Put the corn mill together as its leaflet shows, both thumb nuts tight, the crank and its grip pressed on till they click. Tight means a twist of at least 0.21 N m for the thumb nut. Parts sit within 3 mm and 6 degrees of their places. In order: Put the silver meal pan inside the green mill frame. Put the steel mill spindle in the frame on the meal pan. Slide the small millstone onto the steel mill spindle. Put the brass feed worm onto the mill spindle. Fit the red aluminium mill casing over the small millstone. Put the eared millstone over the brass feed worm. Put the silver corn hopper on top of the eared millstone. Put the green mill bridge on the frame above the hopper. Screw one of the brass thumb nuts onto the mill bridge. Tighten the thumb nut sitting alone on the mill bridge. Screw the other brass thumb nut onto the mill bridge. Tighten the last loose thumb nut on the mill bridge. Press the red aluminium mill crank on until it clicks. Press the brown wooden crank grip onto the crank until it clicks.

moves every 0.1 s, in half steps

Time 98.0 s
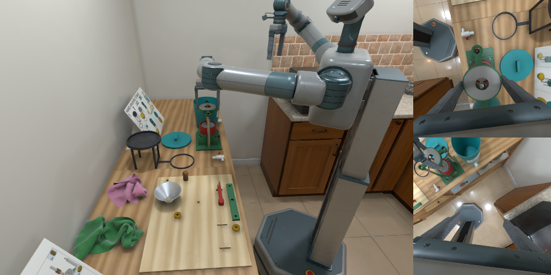C531 R597567592500600500563500577128e654530646 L499635564500600502400500496110e507562477

L501506494
L501506496
L501506496
L503506496
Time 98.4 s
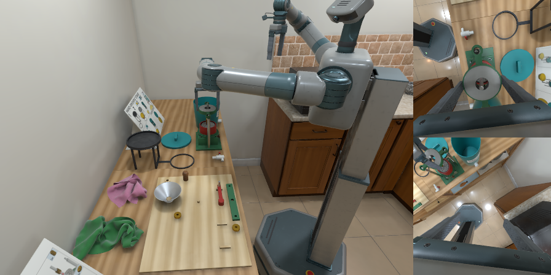C531 R597567592500600500563500577128e654530646 L499637564500600502400500496110e507563477

L503506496
L503506496
L501506496
L501504496
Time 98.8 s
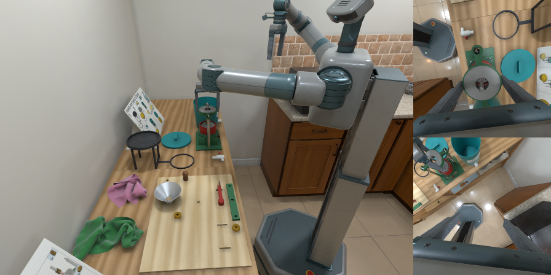C531 R597567592500600500563500577128e654530646 L499639564500600501400500496110e507564478

hold
hold
hold
hold
L501512496
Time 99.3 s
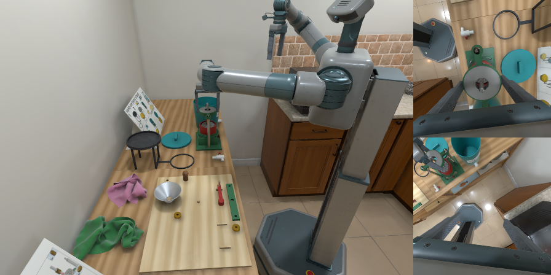C531 R597567592500600500563500577128e654530646 L499640564500600501400500496110e507565478

L501530496
L501556496
L499570494
L499582492
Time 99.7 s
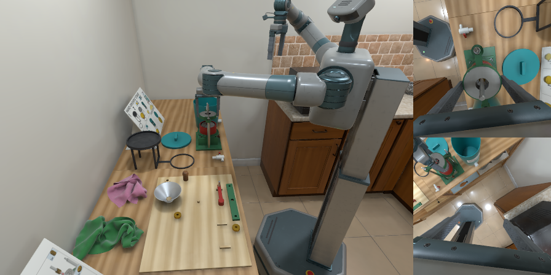C531 R598567591500600500563500577128e654530646 L499649564500600503400500495110e507569478

L499566496
L499544496
L499530494500504502500
L499518494
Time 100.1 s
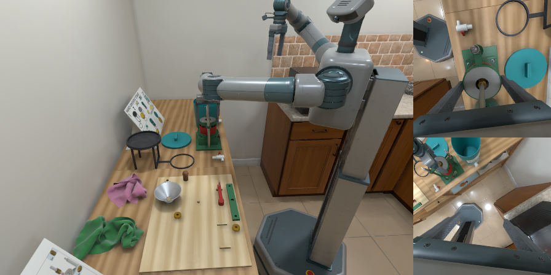C531 R597567592500600500563500577128e654530646 L499657564500600502400500495110e507575478

hold
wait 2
L501498494
L505498495498502500500
L505500495
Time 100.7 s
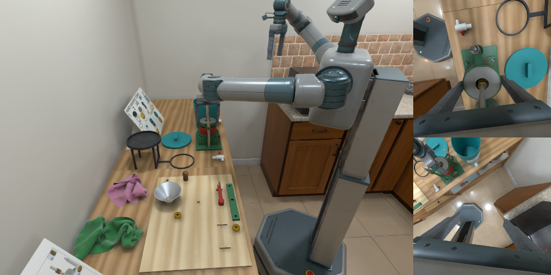C531 R597567592500600500563500577128e654530646 L499658564500600502400500496110e507576478

L505500495
hold
L505500495
hold
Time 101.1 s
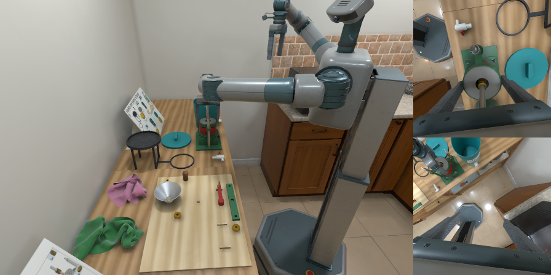C531 R597567592500600500563500577128e654530646 L499659564500600502400500496110e507576478

hold
L505498497500502500500
L505496497504502501500
L505500497506502499514
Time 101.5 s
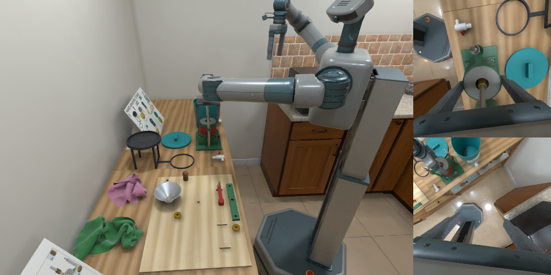C531 R597567592500600500563500577128e654530646 L499659564499600503400500495110e507576478

L505500497506502499512
L505498497
hold
hold
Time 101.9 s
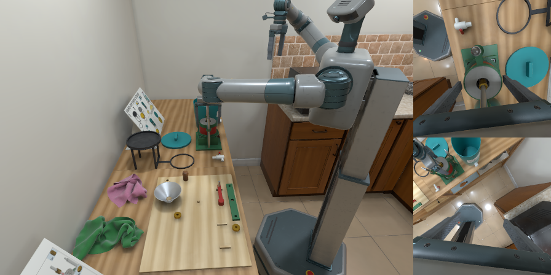C531 R598567591500600500563500577128e654530646 L500659564500600505400500496122e507576476

hold
hold
L501482496
L502466488
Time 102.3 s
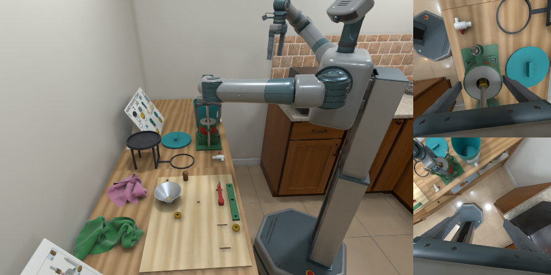C531 R597567592500600500563500577128e654530646 L500659564500600505400500496122e507576476

L504452464498500500500
L505450434
L506460402496500499500
L509472376494500499500
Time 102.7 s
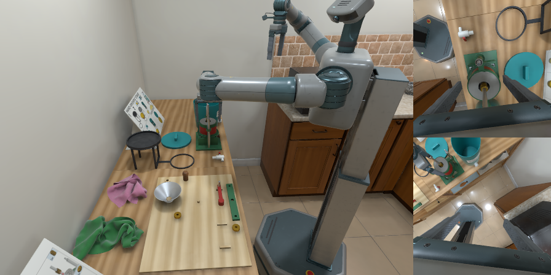C531 R597567592500600500563500577128e654530646 L500652556500600504400500496122e504572468

L509480362494500499500
L510484358492500499506e483478386
L512486356492500499500
L511488354492500499500
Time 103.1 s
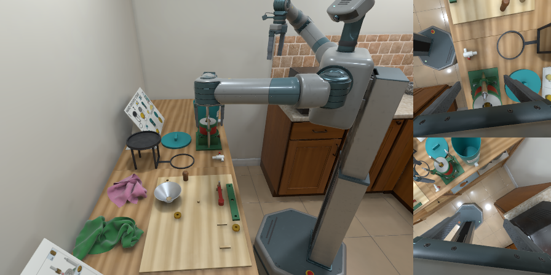C531 R597567591500600500563500577128e655529646 L501649534499600501400500496128e500568448

L503490352492500499500
L493490351492500499500
L482492353492500499500
L474494356492500499500
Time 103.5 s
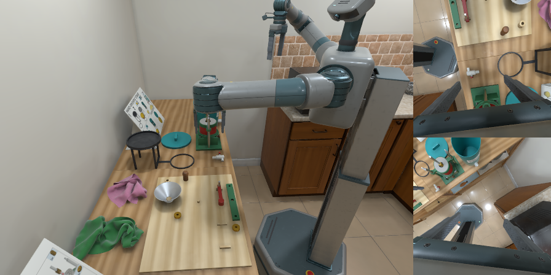C531 R597567591500600500563500577128e655529646 L501647510499600498400499497128e501566427

L465496356492500499500e521492386
L459498359492500499500e525490391
L452504362492500499500
L445510367492498499500
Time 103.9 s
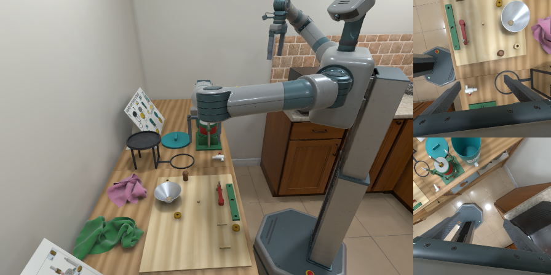C531 R597567591500600500563500577128e654529646 L494647488500600494400500497128e505565408

L438518372492498501500
L432524377492500501500
L424530384492500501500
L417534389492500501500
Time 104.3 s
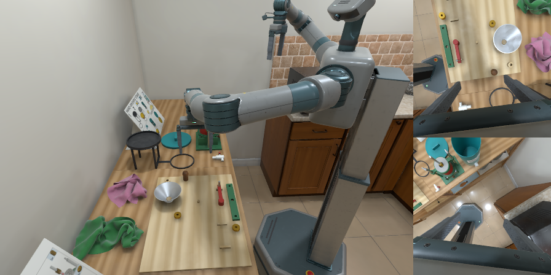C531 R597567591500600500563500577128e654529646 L483651468500599490400500496128e510567395

L412538394492500501500e513510474
L412540398494500501500e509510481
L411542400494500501500
L411542402494500501500
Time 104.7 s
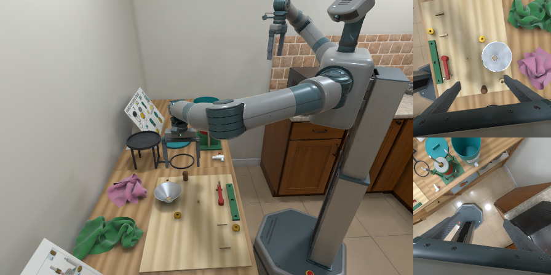C531 R597567591500600500563500577128e654530646 L468658451501599486400501496128e512568391

L417540405493500503500
L425536414493500503500
L446536436
L467534458
